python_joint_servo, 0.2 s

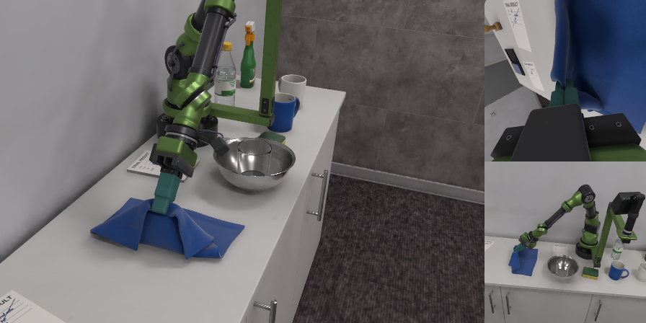R joints -63 31 -42 122 8 -4 115, 458 160 816, 67 1 -74, -74 -1 -67, 5. Camera 1123 525 1332, -83 -27 -48, -33 94 4
arm.servo_j([-1.101, 0.536, -0.738, 2.127, 0.138, -0.070, 2.015])
arm.gripper.move(0.005)

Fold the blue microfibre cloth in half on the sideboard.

arm.servo_j([-1.070, 0.511, -0.673, 2.169, 0.573, -0.174, 1.633])
